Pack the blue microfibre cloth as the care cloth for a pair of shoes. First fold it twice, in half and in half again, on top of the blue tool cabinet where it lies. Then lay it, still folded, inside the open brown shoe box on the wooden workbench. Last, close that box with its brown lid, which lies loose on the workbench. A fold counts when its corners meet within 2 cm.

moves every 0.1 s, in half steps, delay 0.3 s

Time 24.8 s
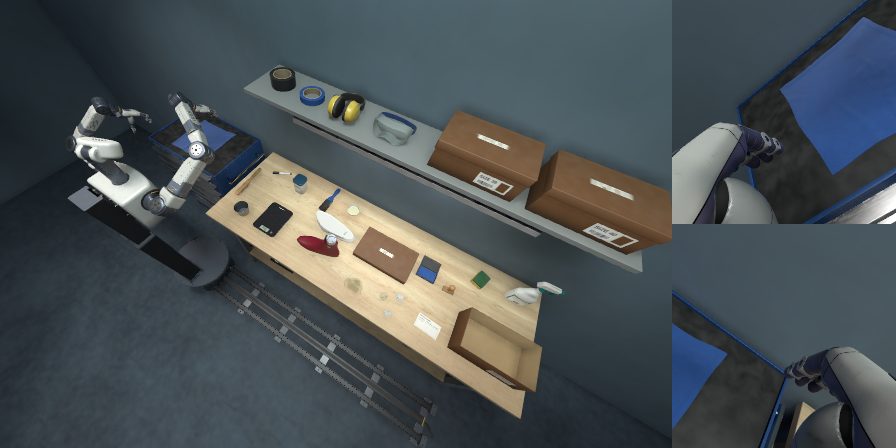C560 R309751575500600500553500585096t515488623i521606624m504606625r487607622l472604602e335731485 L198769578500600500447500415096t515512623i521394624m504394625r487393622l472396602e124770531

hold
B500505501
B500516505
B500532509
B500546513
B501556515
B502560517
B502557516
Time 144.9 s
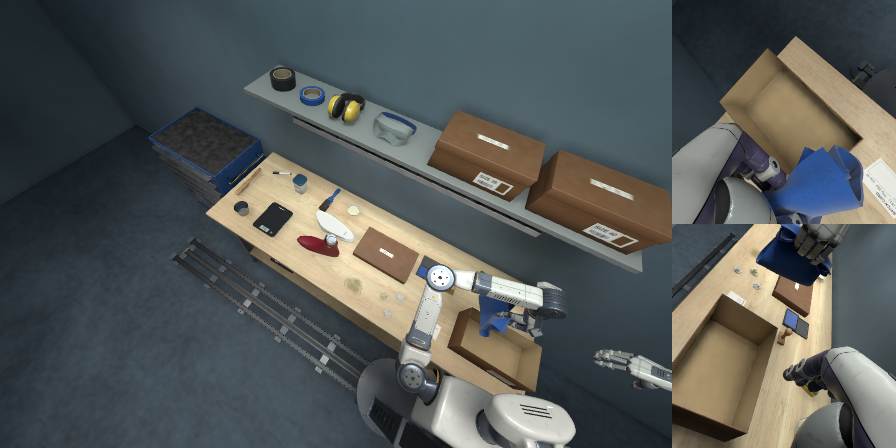C560 R761736242500600500424500565096t515488623i521603625m504606625r488607622l473602604e758733167 L675736286464588530433453557009t516474625i521450626m504451627r487452622l473431609e605706316

B500487500
B500493500
hold
hold
hold
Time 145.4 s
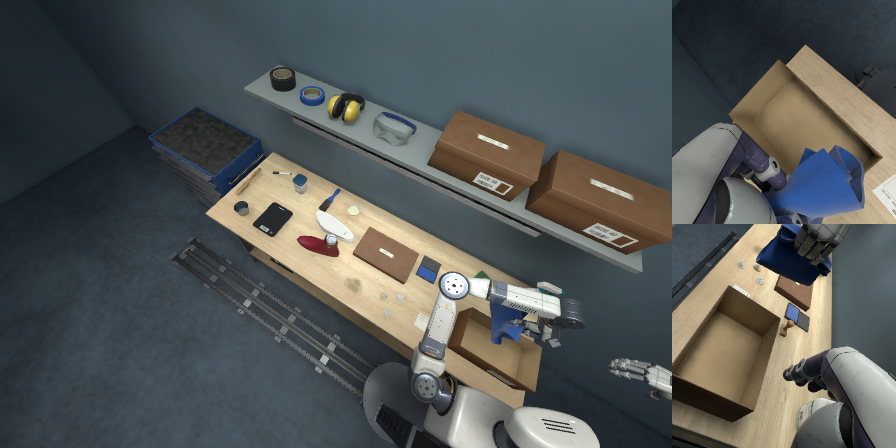C560 R770736236500600500424500565096t515488623i521603625m504606625r488607622l473602604e768733161 L684736280464588530433453557009t516474625i521450626m504451627r487452622l473431609e615706310

hold
hold
hold
hold
hold
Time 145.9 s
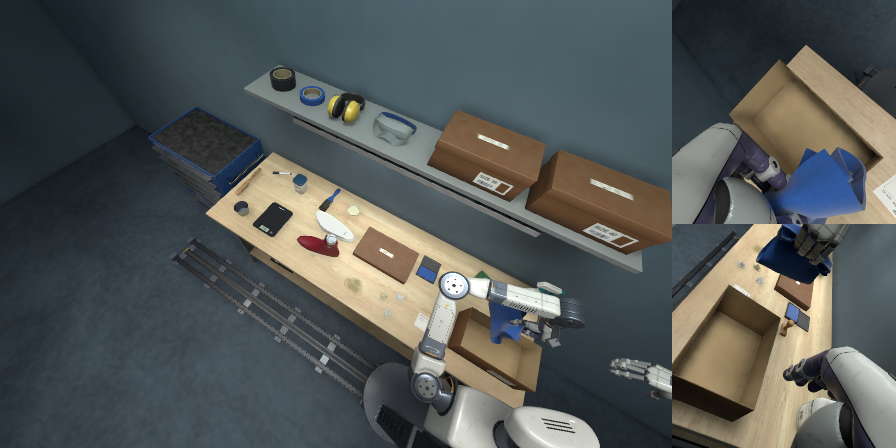C560 R770736236501600500424501565096t515488623i521603625m504606625r488607622l473602604e768733161 L684736280464588530433453557009t516474625i521450626m504451627r487452622l473431609e615706310

hold
hold
hold
hold
hold
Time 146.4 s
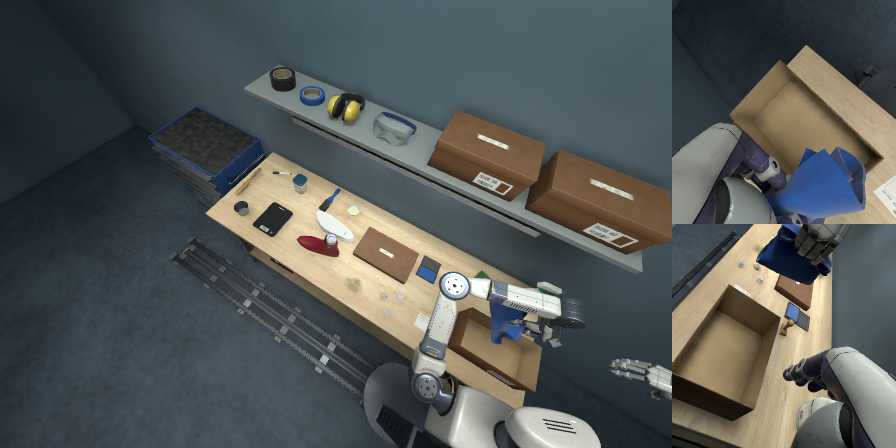C560 R770736236501600500424500565096t515488623i521603625m504606625r488607622l473602604e768733161 L684736280464588530433453557009t516474625i521450626m504451627r487452622l473431609e615706310

hold
hold
hold
hold
hold
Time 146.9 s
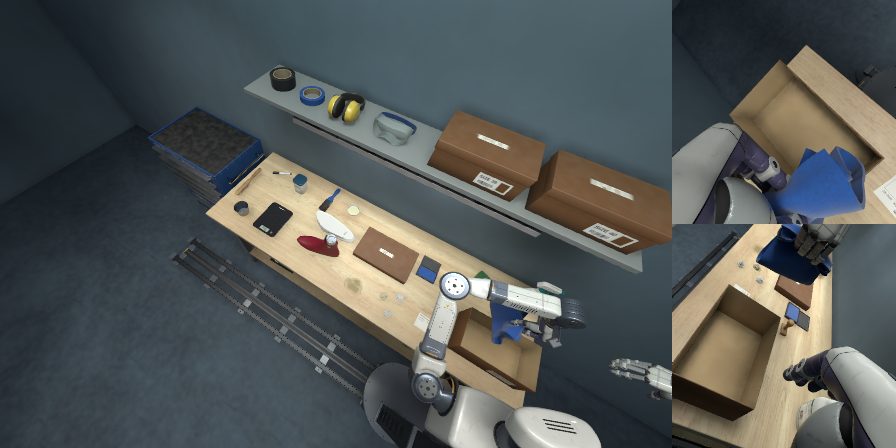C560 R770736236500600500424500565096t515488623i521603625m504606625r488607622l473602604e768733161 L685736280464588530433453557009t516474625i521450626m504451627r487452622l473431609e615706310

hold
hold
hold
hold
hold
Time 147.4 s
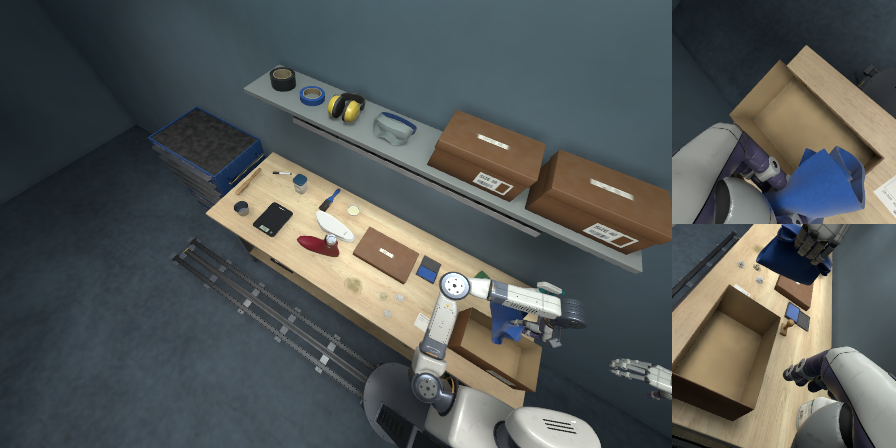C560 R770736236500600500424500565096t515488623i521603625m504606625r488607622l473602604e768733161 L684736280464588530433453557009t516474625i521450626m504451627r487452622l473431609e615706310

hold
hold
hold
hold
hold
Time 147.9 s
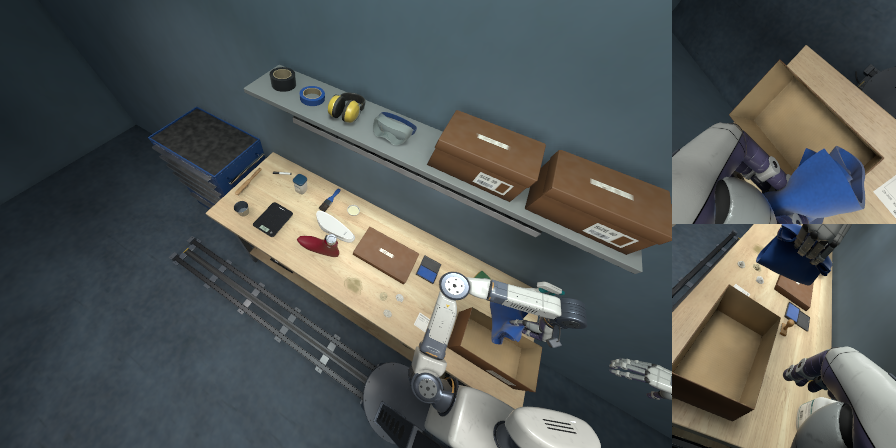C560 R770736236500600500424500565096t515488623i521603625m504606625r488607622l473602604e768733161 L684736280464588530433453557009t516474625i521450626m504451627r487452622l473431609e615706310

hold
hold
hold
hold
hold
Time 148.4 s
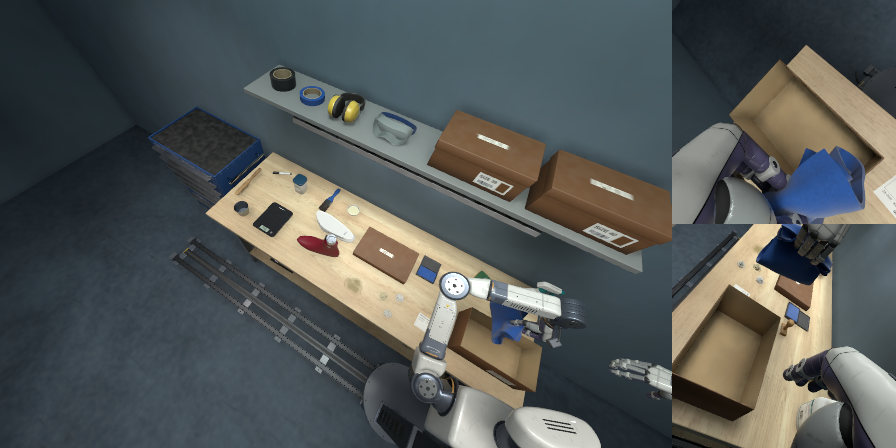C560 R770736236500600500424500565096t515488623i521603625m504606625r488607622l473602604e768733161 L684736280464588530433453557009t516474625i521450626m504451627r487452622l473431609e615706310

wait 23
L504546496
L510592493
L512622490e506556520
L514618491e507552515
L511618488e509554514
L512618487e512554511
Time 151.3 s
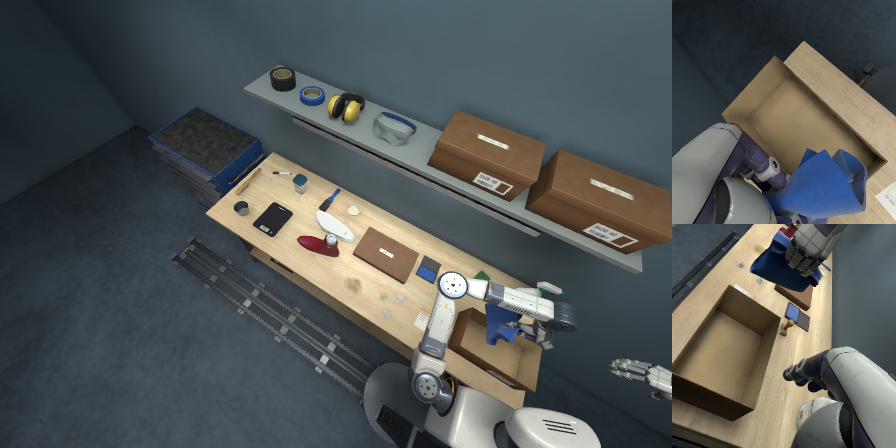C560 R770736236501600500424500565096t515488623i521603625m504606625r488607622l473602604e768733161 L686747279464588530433453557009t516474625i521450626m504451627r487452622l473431609e616710311

L512618487
L511616488
L512614490
L512610490
L512604490
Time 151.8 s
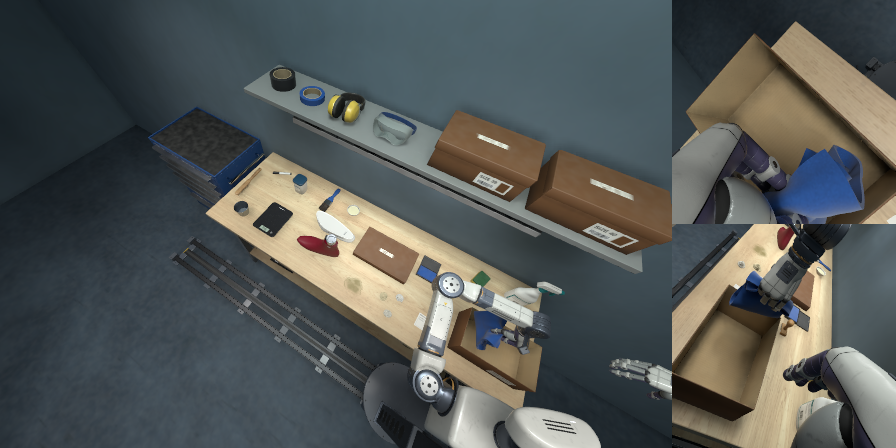C560 R770736236501600500424500565096t515488623i521603625m504606625r488607622l473602604e768733161 L689777276464588530433453557009t516474625i521450626m504451627r487452622l473431609e619724314

L515598487e524550492
L529584478e539542482
L544568468e553536473
L557552457e564532464
L564538453
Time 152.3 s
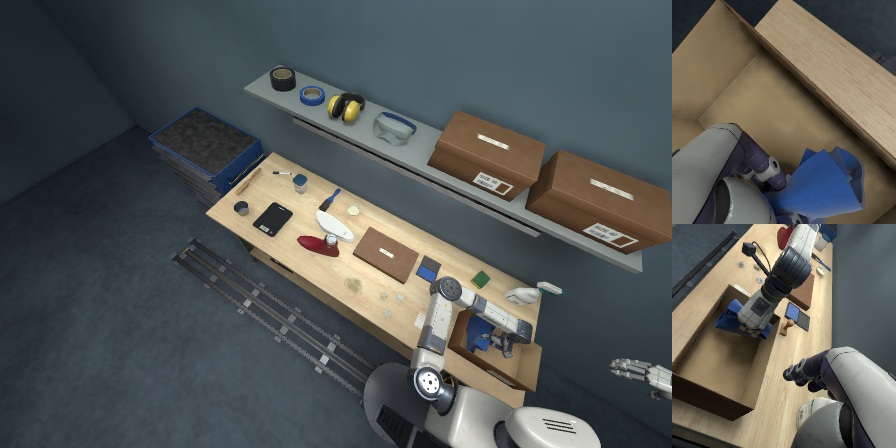C560 R770736236501600500424501565096t515488623i521603625m504606625r488607622l473602604e768733161 L692804273464588530433453557009t516474625i521450626m504451627r487452622l473431609e624739314

L564532453500502497500e560544457
L562528455498502496500e550564456
L560526457497500494500e540576455
L558526459497500494500e538570451
L547530465497500494500e529554458
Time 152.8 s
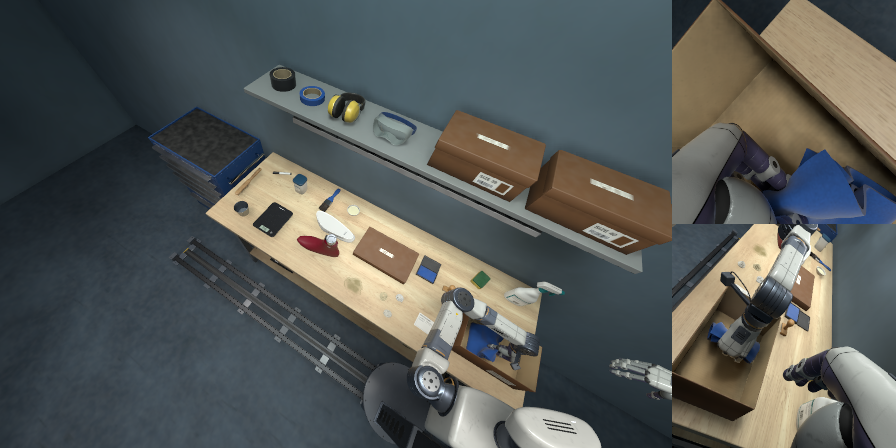C560 R770736236500600500424500565096t515488623i521603625m504606625r488607622l473602604e768733161 L707815263465588530433453558009t516474625i521450626m504451627r487452622l473431609e638747305

L535534472497500494500
L518538487497500494500
L503538497
L496528502
L497510503
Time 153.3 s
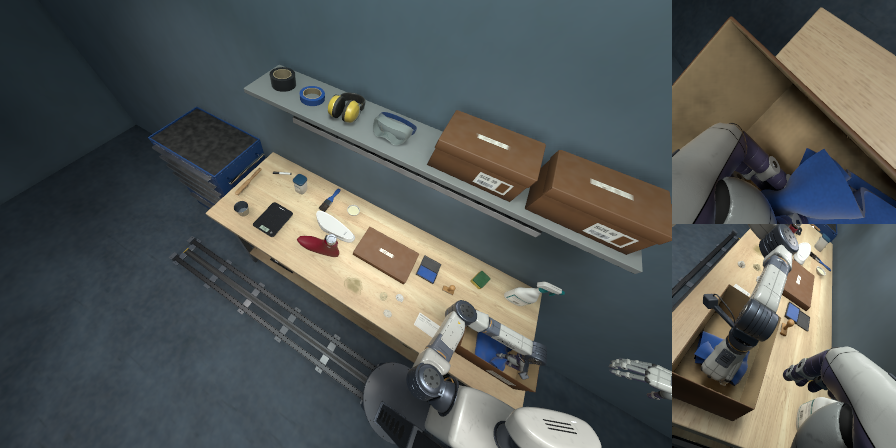C560 R770736236500600500424500565096t515488623i521603625m504606625r488607622l473602604e768733161 L719823254468591527431458559009t516474625i521450626m504450627r487452622l473431609e647762295

hold
hold
hold
hold
hold
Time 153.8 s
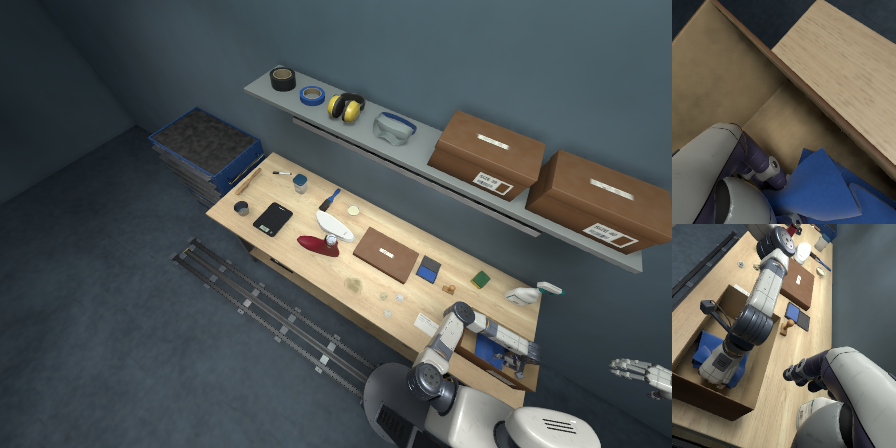C560 R770736236501600500424500565096t515488623i521603625m504606625r488607622l473602604e768733161 L719827254469591527431459559009t516474625i521450626m504450627r487452622l473431609e646765294

L500502503
L499502504
hold
hold
L500500500
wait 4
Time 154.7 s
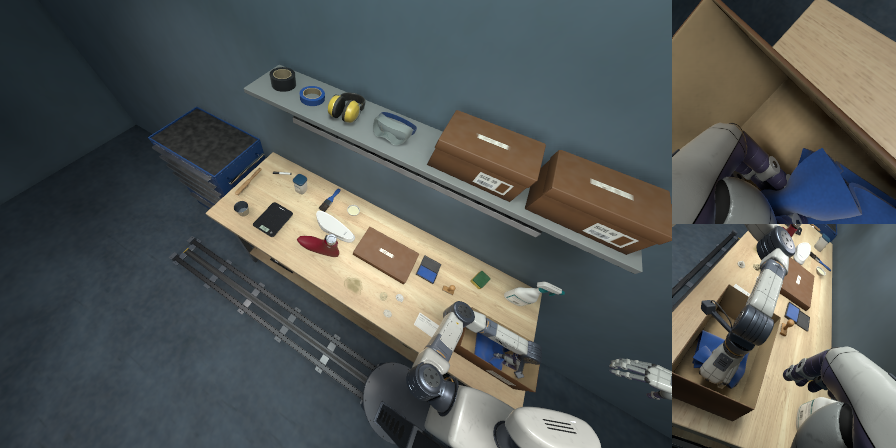C560 R770736236500600500424500565096t515488623i521603625m504606625r488607622l473602604e768733161 L718827254469591527431459559009t516474625i521450626m504450627r487452622l473431609e646766294

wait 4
Lt501479494i499508497m500505497r500498500l500499500
Lt500493498i501492501m499490500r499488501l499493501
Lt499511499i501471502m500474501r498471502l498485501
Lt499519499i500470500m501467499r499467501l498484500
Lt499522499i499471497m501473498r500476499
Lt500513499i499486497r502491498l502494499
Lt500504500i500490498r502494498
Li500493500m500497500
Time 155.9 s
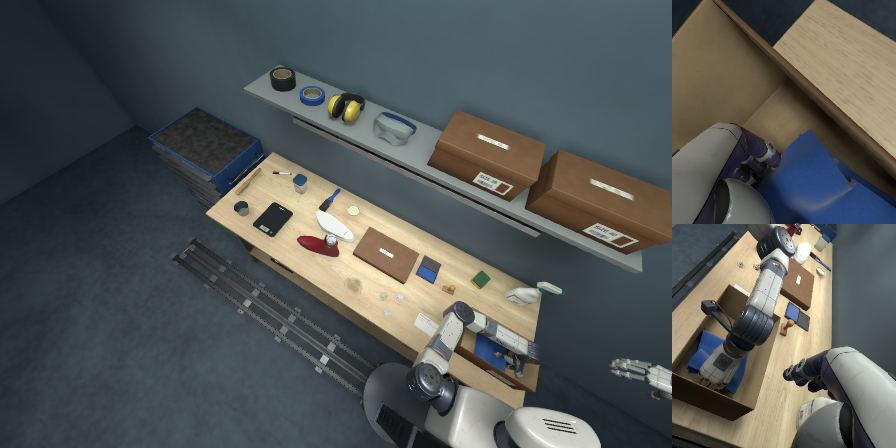C560 R770736236501600500424500565096t515488623i521603625m504606625r488607622l473602604e768733161 L718827254469591527431459559047t515485625i521424627m504423627r486422624l471415610e646766294

Lm500497500
Li501494500
Li501493500
hold
hold
hold
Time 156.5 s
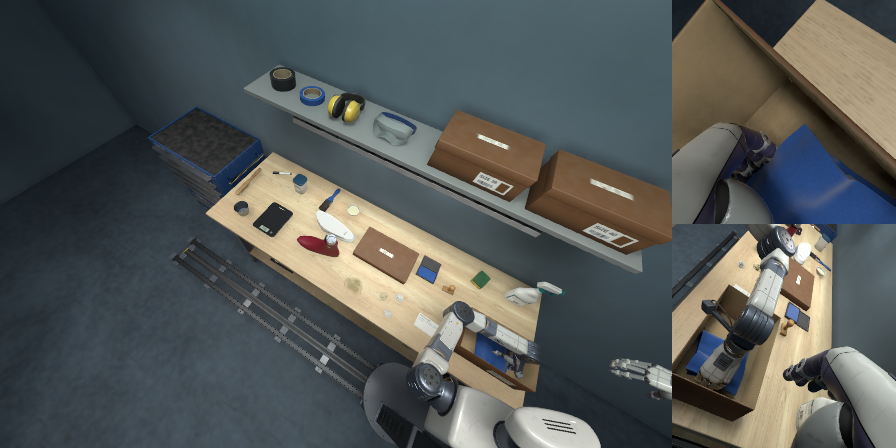C560 R770736236501600500424501565096t515488623i521603625m504606625r488607622l473602604e768733161 L718827254469591527431459559063t515493624i521415625m504414625r488414622l473411609e646765294

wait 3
Li500493500m500500501
hold
Lm499501500
L506502497497500497500
L513496493490500490500i500494500m500501500
L518484490485500483500
L518470490484500479500i500501500
L513466493485500481500i500505500
Li500505500
L500494500i500504500
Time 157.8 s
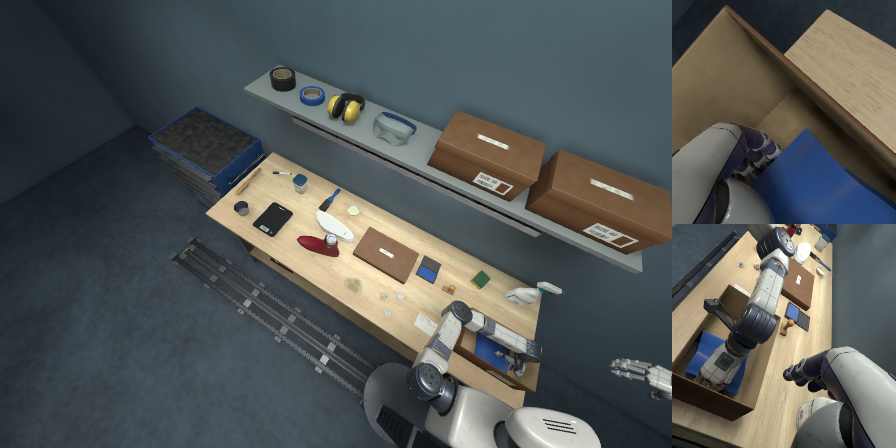C560 R770736236500600500424500565096t515488623i521603625m504606625r488607622l473602604e768733161 L721826253475594521429467562067t515493624i521408625m504414625r488413622l473411609e644767295

L500500500
hold
hold
hold
hold
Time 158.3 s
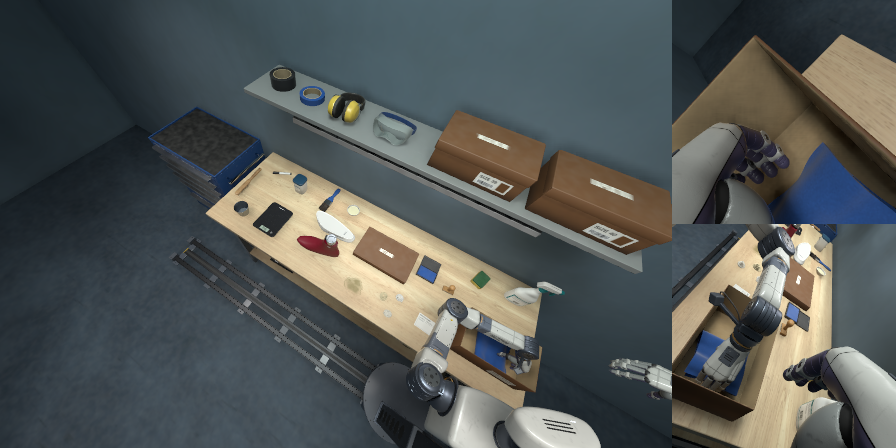C560 R770736236501600500424500565096t515488623i521603625m504606625r488607622l473602604e768733161 L722821252483597515426477564064t515493624i521414625m504414626r488413622l473411609e641768297

hold
hold
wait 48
L489470506502498504500
L473444513504496507500
L446448528509494511500e474458536
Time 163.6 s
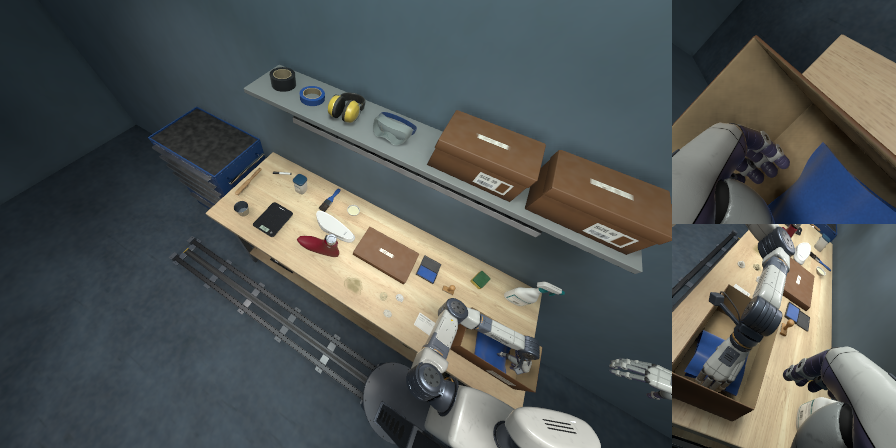C560 R770736236500600500424500565096t515488623i521603625m504606625r488607622l473602604e768733161 L723821252483597515426477563064t515493624i521414625m504414626r488413622l473411609e641768297

L420478537510492512500e456468544
L406502543509492514500
L412516540507494513500
L440540528506496508500
L471558513
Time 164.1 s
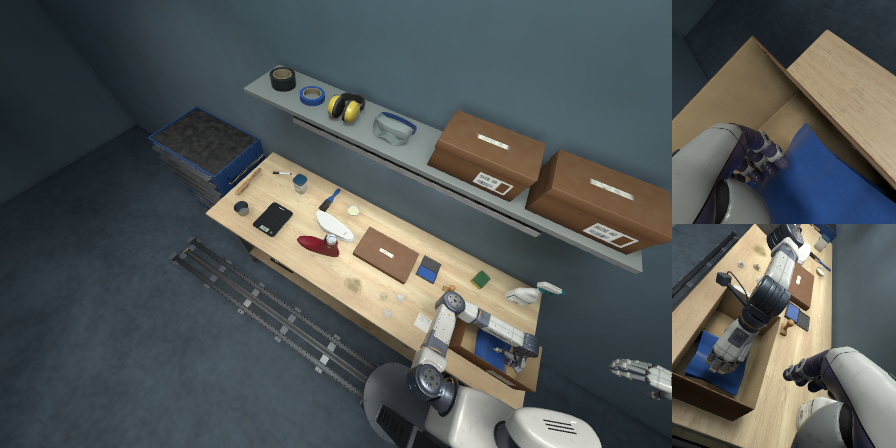C560 R770736236500600500424500565096t515488623i521603625m504606625r488607622l473602604e768733161 L710813258475595520425468558064t515493624i521414625m504414626r488413622l473411609e636761304

L490554504
L497538503
L495516509
L486508515
L481504517
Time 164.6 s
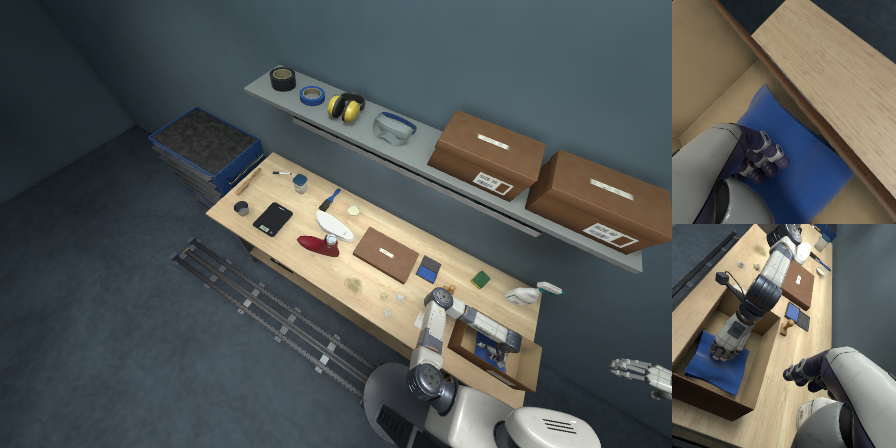C560 R770736236500600500424500565096t515488623i521603625m504606625r488607622l473602604e768733161 L699823263470593522426463556064t515493624i521414625m504414626r488413622l473411609e626765309

L482504516
L489502512500500503500
Lr499500500
hold
hold
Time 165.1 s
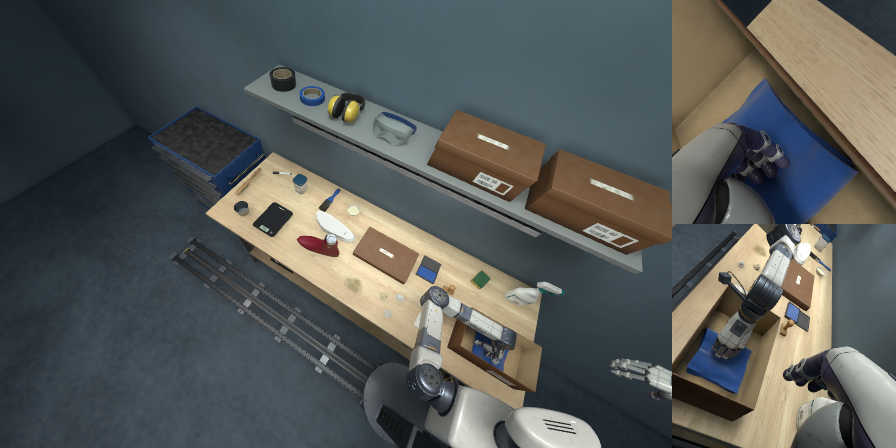C560 R770736236501600500424500565096t515488623i521603625m504606625r488607622l473602604e768733161 L696824266471593522425464556064t515493624i521414625m504414625r488413622l473411609e623766310

Lm500500499
Li500499500
hold
hold
Lm500500501
Lr500499500
hold
hold
Lr501500500
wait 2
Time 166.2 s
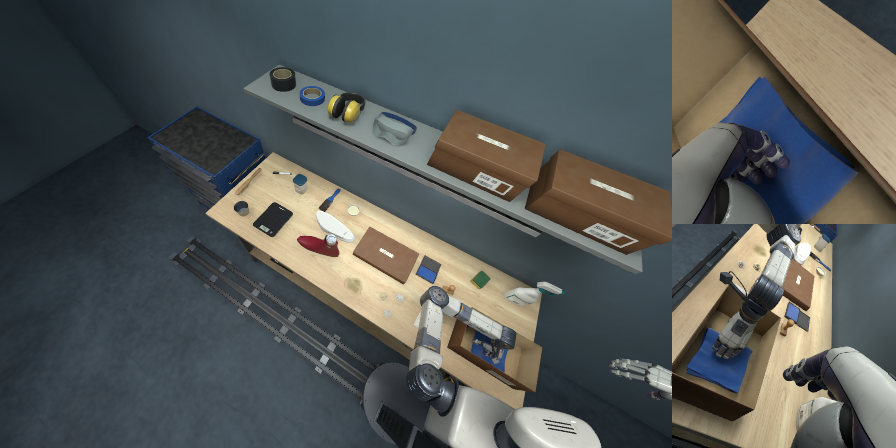C560 R770736236501600500424500565096t515488623i521603625m504606625r488607622l473602604e768733161 L696824266470593522426463556064t515493624i521414625m504414625r488413622l473411609e622766310

hold
hold
hold
hold
Lr499500500
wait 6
Li499500501m500499501
hold
hold
Li500499500
Lm500499500
Li500499499r501500500
hold
hold
Li500499500m500499500
Lm500499499
Lr499500500
hold
hold
hold
hold
Li501499500m500500501
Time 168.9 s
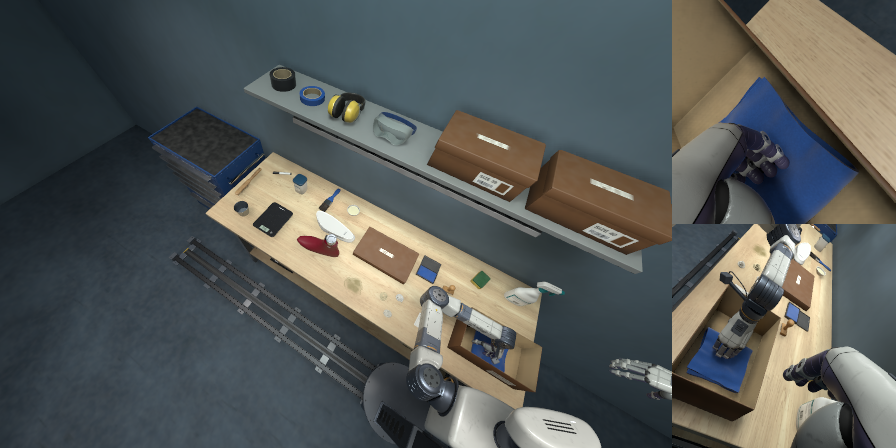C560 R770736236501600500424500565096t515488623i521603625m504606625r488607622l473602604e768733161 L696824266470593522426463556064t515493624i521414625m504414625r487413621l473411609e622766310

hold
hold
hold
hold
Li500499500
Lm500499500
Lr501500500
hold
hold
hold
hold
Lr499500500
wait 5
Lm500499501
hold
hold
Li500499500
hold
Lm500499500r500499501
hold
L500494500
L500470500
L499438501497500497500m500499500r501500499
L496408504490498485500r500500499e469464523
L489392509484496476500i500501500m500501499
L483388517481494474500
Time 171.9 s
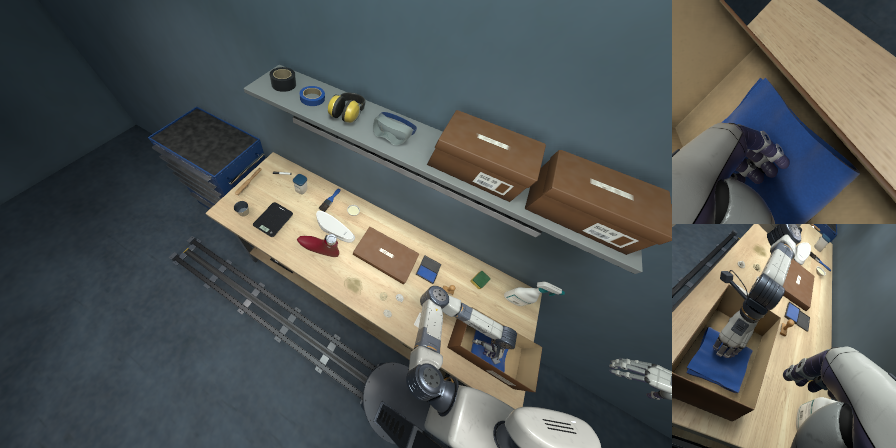C560 R770736236501600500424500565096t515488623i521603625m504606625r488607622l473602604e768733161 L696822267470593522426463556065t515493624i521413625m504413626r487413622l473411609e623765310

L481390523481492474500m500501500
L479392527482488475500
L481408526485490481500
L489448517493494490500
L497484506497498497500
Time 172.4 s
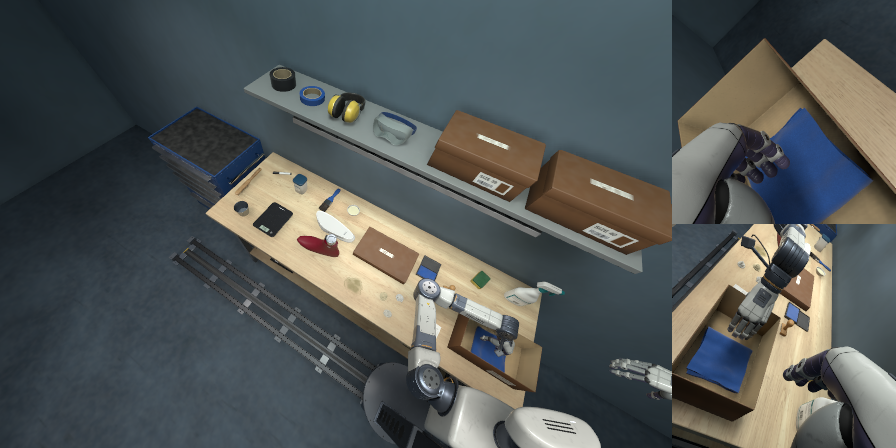C560 R770736236500600500424500565096t515488623i521603625m504606625r488607622l473602604e768733161 L694797269487599509419484556064t515493624i521414625m504414625r487413621l473411609e610757317

hold
hold
hold
hold
hold
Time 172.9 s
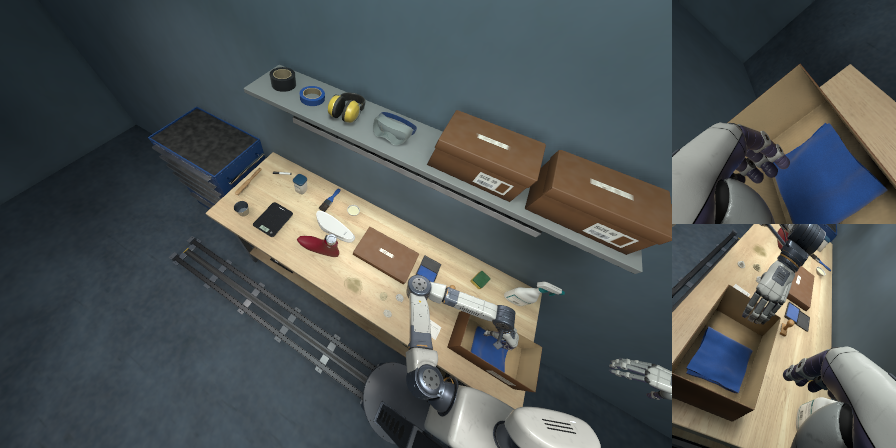C560 R770736236500600500424500565096t515488623i521603625m504606625r488607622l473602604e768733161 L692785272496600502415495553064t515493624i521414625m504414625r487413621l473411609e602755319

hold
B500503500
B500511500
B500525500
B501540500
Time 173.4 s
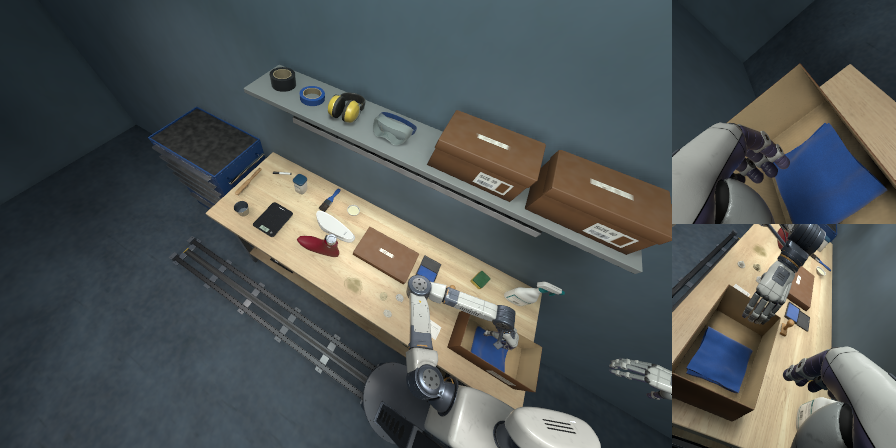C560 R770736236501600500424500565096t515488623i521603625m504606625r488607622l473602604e768733161 L692785272496600502415495553064t515493624i521414625m504414625r487413621l473411609e603755319

B501553500
B501560500
B501564500
B501561500
B501554500
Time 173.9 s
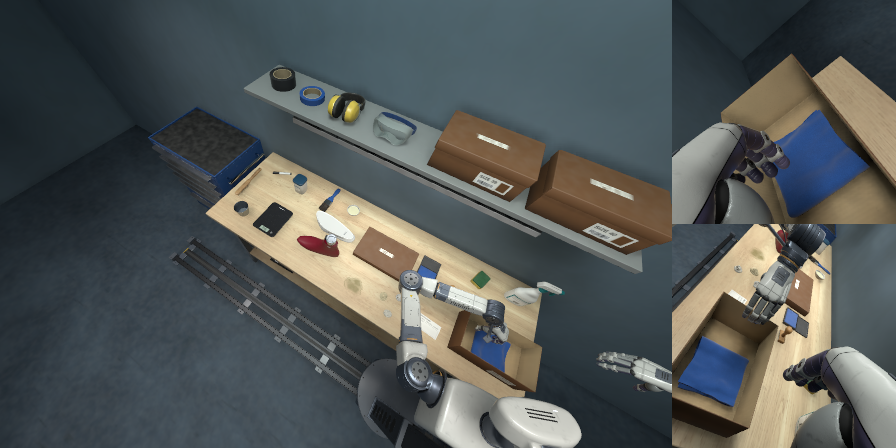C560 R759736243500600500424500565096t515488623i521603625m504606625r488607622l473602604e756733168 L680785279495600503415495553064t515493624i521414625m504414625r487413621l473411609e590755327

B501544500
B501531500
B500516501
hold
hold
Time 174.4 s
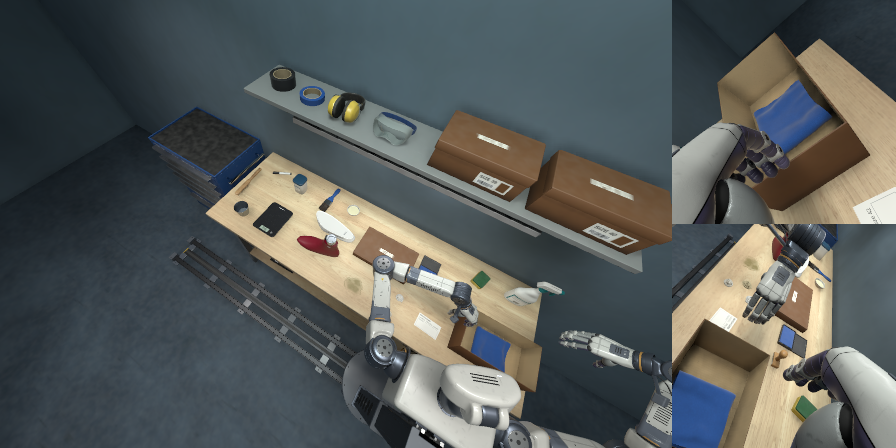C560 R732735259501600500424501565096t515488623i521603625m504606625r488607622l473602604e731733184 L654785296496600502415495553064t515493624i521414625m504414625r487413621l473411609e565755342

hold
hold
hold
hold
hold
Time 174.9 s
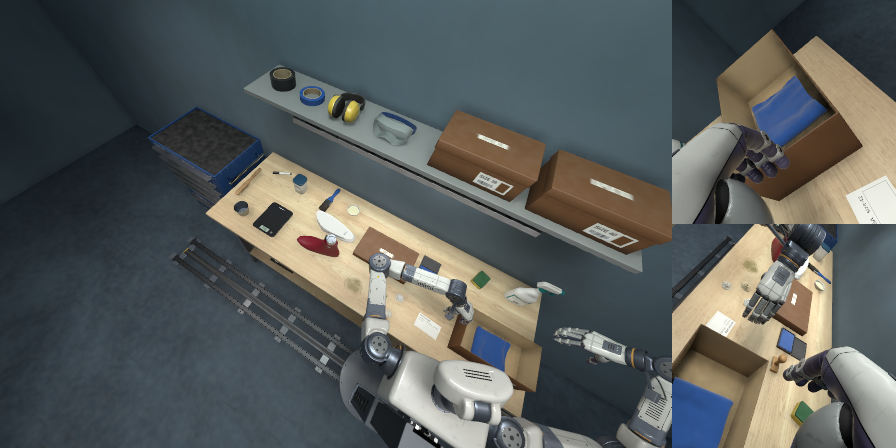C560 R730736261500600500424500565096t515488623i521603625m504606625r488607622l473602604e728733186 L652785297495600503415495553064t515493624i521414625m504414626r487413621l473411609e562755344

hold
hold
hold
hold
R471518530500514500500 L470500535499486499500t500510500i500489500m500489500r500490500l500491496
